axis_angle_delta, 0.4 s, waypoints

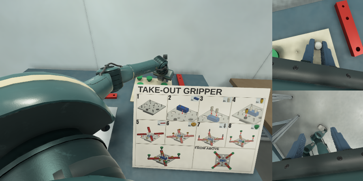R 309 -421 167, 0 0 -100, -68 -73 0, 60. L 677 479 31, 56 16 -81, 27 -96 0, 16. Base. Head 50 40. Camera 84 65 524, 49 59 -64, 76 -64 0

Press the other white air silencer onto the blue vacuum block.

left position: -0.4 0.1 1.9; rotation: 0.00 -0.02 -1.00 1.3; gripper: 0.0
base: 0.0 0.0 0.0
